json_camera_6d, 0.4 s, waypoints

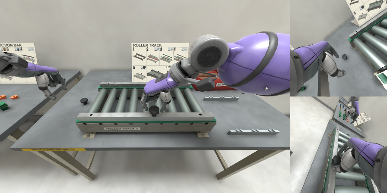R 33 44 351, 0 78 63, -97 -17 20, 27, tips 12 17 125, 18 75 125, 7 44 70, -10 41 62. L -358 -19 402, 0 78 63, 1 63 -78, 33, tips 15 -13 124, 15 -80 126, 6 -43 74, -10 -40 66. Base. Head 0 39. Camera 1204, 0 -78 -63
{"right": {"position": [0.033, 0.044, 0.351], "rotation": [-0.262, 0.607, -0.750, -0.965, -0.166, 0.203], "gripper": 0.027, "thumb": [0.012, 0.017, 0.125], "index": [0.018, 0.075, 0.125], "middle": [0.007, 0.044, 0.070], "ring": [-0.010, 0.041, 0.062]}, "left": {"position": [-0.358, -0.019, 0.402], "rotation": [1.000, -0.007, 0.003, 0.007, 0.627, -0.779], "gripper": 0.033, "thumb": [0.015, -0.013, 0.124], "index": [0.015, -0.080, 0.126], "middle": [0.006, -0.043, 0.074], "ring": [-0.010, -0.040, 0.066]}, "base": [0.000, 0.000, 0.000], "head": [0.001, 0.678]}

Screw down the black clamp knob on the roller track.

{"right": {"position": [0.033, 0.044, 0.351], "rotation": [-0.263, 0.607, -0.750, -0.965, -0.167, 0.204], "gripper": 0.010, "thumb": [-0.002, 0.031, 0.125], "index": [0.033, 0.062, 0.125], "middle": [0.007, 0.044, 0.069], "ring": [-0.010, 0.041, 0.062]}, "left": {"position": [-0.358, -0.019, 0.402], "rotation": [1.000, -0.007, 0.003, 0.007, 0.627, -0.779], "gripper": 0.034, "thumb": [0.016, -0.013, 0.124], "index": [0.015, -0.080, 0.126], "middle": [0.006, -0.044, 0.073], "ring": [-0.010, -0.040, 0.065]}, "base": [0.000, 0.000, 0.000], "head": [0.001, 0.678]}
